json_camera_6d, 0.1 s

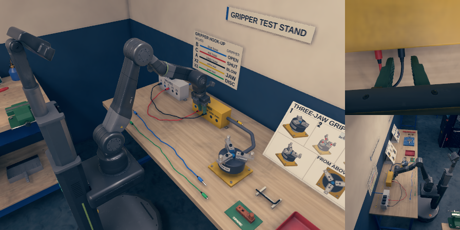R 175 -29 1438, 18 72 67, 60 46 -65, 28. Base. Camera 1764, -2 -81 -59
{"arm": {"position": [0.175, -0.029, 1.438], "rotation": [0.780, -0.521, 0.347, 0.599, 0.463, -0.653], "gripper": 0.028}, "base": [0.000, 0.000, 0.000]}

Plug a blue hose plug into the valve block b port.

{"arm": {"position": [0.170, -0.030, 1.437], "rotation": [0.775, -0.524, 0.353, 0.606, 0.460, -0.649], "gripper": 0.029}, "base": [0.000, 0.000, 0.000]}
